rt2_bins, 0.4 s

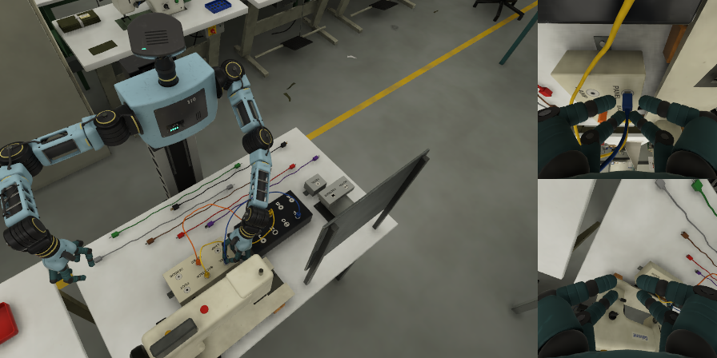R 390 -522 297, 21 15 -97, -57 82 0, 20, tips 19 -19 109, 19 18 108, -19 21 131, -19 -21 131. L 553 -109 96, 0 -53 -85, 100 0 0, 24, tips 19 20 109, 19 -20 109, -19 -10 132, -19 10 132. Base. Camera 959 -329 1306, -41 38 -83, 61 79 6

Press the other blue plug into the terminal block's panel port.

0 128 128 128 128 128 128 208 128 128 128 128 128 128 128 128 128 128 128 128 128 127 127 128 128 128 202 128 128 128 128 128 128 128 133 125 128 121 125 128 128 128
